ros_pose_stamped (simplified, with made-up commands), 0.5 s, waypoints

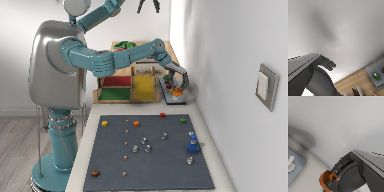R 572 -424 128, 1 -3 -100, 94 -33 2, 16, tips 16 31 124, 21 62 125, 4 63 125. L 562 81 413, 0 0 -100, -100 0 0, 96, tips 15 12 123, 21 -106 124, 4 -106 125. Base. Camera 103 -1614 652, 23 88 -41, 97 -25 0
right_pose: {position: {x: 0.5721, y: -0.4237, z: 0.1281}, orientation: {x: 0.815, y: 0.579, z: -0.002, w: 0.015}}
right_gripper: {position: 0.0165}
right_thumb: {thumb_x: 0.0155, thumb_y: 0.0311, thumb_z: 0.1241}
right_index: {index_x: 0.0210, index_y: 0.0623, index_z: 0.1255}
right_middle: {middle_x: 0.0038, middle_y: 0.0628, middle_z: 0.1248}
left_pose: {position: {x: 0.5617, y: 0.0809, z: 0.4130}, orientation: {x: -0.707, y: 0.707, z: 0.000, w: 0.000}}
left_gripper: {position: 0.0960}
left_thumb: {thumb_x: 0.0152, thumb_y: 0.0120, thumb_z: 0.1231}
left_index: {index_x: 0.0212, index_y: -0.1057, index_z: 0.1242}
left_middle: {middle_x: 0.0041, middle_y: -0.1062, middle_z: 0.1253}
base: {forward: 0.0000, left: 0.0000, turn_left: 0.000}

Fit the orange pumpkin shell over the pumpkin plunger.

right_pose: {position: {x: 0.6058, y: -0.3179, z: 0.1258}, orientation: {x: 0.745, y: 0.667, z: 0.002, w: 0.014}}
right_gripper: {position: 0.0015}
right_thumb: {thumb_x: 0.0165, thumb_y: 0.0385, thumb_z: 0.1222}
right_index: {index_x: 0.0207, index_y: 0.0565, index_z: 0.1237}
right_middle: {middle_x: 0.0040, middle_y: 0.0618, middle_z: 0.1247}
left_pose: {position: {x: 0.5615, y: 0.0810, z: 0.4133}, orientation: {x: -0.707, y: 0.707, z: 0.000, w: 0.000}}
base: {forward: 0.0000, left: -0.0001, turn_left: 0.000}
